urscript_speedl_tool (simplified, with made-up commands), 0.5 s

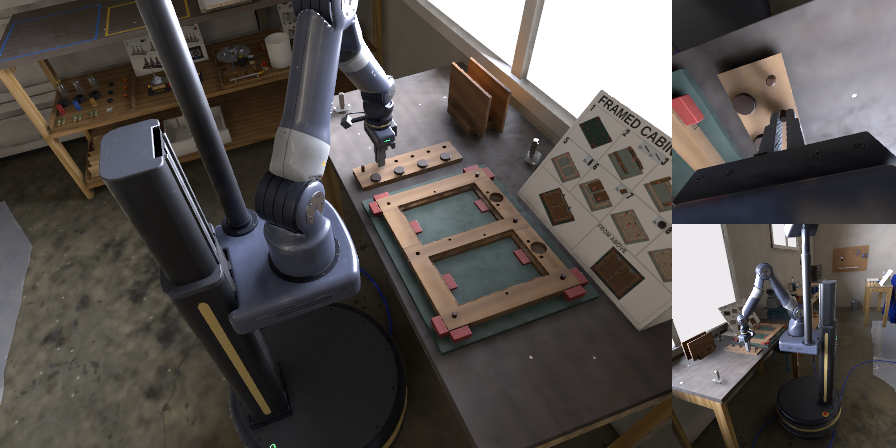R 41 809 966, 0 100 0, -31 0 95, 9. Base. Camera 846, -8 74 67, 99 10 0

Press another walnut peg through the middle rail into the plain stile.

speedl(in_tool([0.002, -0.004, -0.045, 0.00, 0.00, 0.00]), a=5)
rq_move(254)
set_base([0.000, 0.000, 0.000])
